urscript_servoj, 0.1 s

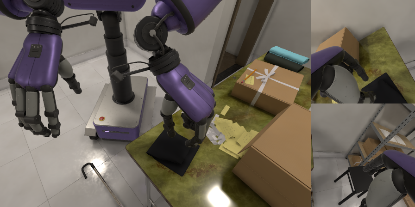R joints 101 15 -99 103 -123 82 -86, 751 36 914, 0 0 -100, 100 0 0, 168, tips 26 -19 216, 37 182 218, 7 183 219, -22 184 213, -49 181 180. L joints -57 144 43 105 73 -78 128, 793 447 865, 0 0 -100, -49 -87 0, 22, tips 35 -47 218, 37 -115 219, 10 -76 130, -17 -71 117, -37 -68 105. Torso joints 398. Camera 1140 380 1355, -71 -5 -71, -9 100 1
servoj([1.7666, 0.2553, -1.7299, 1.8027, -2.1516, 1.4269, -1.5092]) # right
rq_move(0) # right
set_thumb([0.026, -0.019, 0.216]) # right
set_index([0.037, 0.182, 0.218]) # right
set_middle([0.007, 0.183, 0.219]) # right
set_ring([-0.022, 0.184, 0.213]) # right
set_little([-0.049, 0.181, 0.180]) # right
servoj([-1.0021, 2.5087, 0.7574, 1.8310, 1.2709, -1.3566, 2.2412]) # left
rq_move(221) # left
set_thumb([0.035, -0.047, 0.218]) # left
set_index([0.037, -0.115, 0.219]) # left
set_middle([0.010, -0.076, 0.130]) # left
set_ring([-0.017, -0.071, 0.117]) # left
set_little([-0.037, -0.068, 0.105]) # left
set_torso([0.398])

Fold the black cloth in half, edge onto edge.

set_thumb([0.026, -0.018, 0.216]) # right
servoj([-1.0088, 2.5099, 0.7548, 1.8316, 1.2646, -1.3525, 2.2483]) # left
rq_move(222) # left
set_thumb([0.035, -0.047, 0.219]) # left
set_index([0.037, -0.114, 0.219]) # left
set_little([-0.037, -0.068, 0.104]) # left
